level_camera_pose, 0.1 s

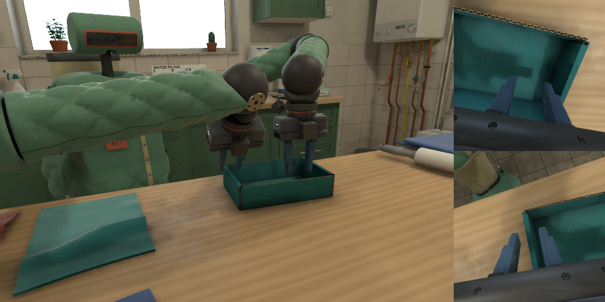R 0 219 631, -13 85 52, 97 0 25, 29. L 161 237 644, 0 100 0, 97 0 23, 40. Base. Camera 295, -1 29 96, 100 3 0
R500555408487585552597500525029 L540559411500600500597500523040 B500500500

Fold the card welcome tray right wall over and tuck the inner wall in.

R498547404492594532597500525069 L542547412500600499597500523080
